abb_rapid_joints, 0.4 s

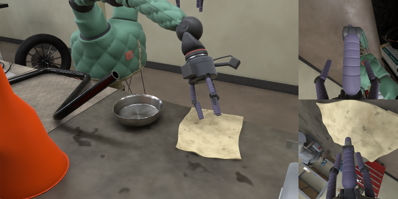R joints 19 63 10 31 -52 37 139, 814 -521 951, 48 -43 -76, -57 51 -65, 46. L joints -30 37 6 79 -19 69 38, 540 -55 1127, 0 0 -100, 0 -100 0, 102. Torso joints 263. Camera 1027 -1122 1323, -50 73 -46, 84 54 -5
T_ROB_R: MoveAbsJ [19.2,63.3,10.1,31.4,-51.5,36.9,138.7], vmax, fine, tool0;
T_ROB_R: g_MoveTo 46.0;
T_ROB_L: MoveAbsJ [-29.8,37.1,6.5,78.6,-18.7,69.1,38.2], vmax, fine, tool0;
T_ROB_L: g_MoveTo 102.0;
Set_torso [262.8];

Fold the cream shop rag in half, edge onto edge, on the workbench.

T_ROB_R: MoveAbsJ [24.1,64.5,6.9,31.8,-45.7,29.1,126.1], vmax, fine, tool0;
T_ROB_R: g_MoveTo 42.0;
T_ROB_L: MoveAbsJ [-29.7,37.0,6.5,78.6,-18.7,69.0,38.1], vmax, fine, tool0;
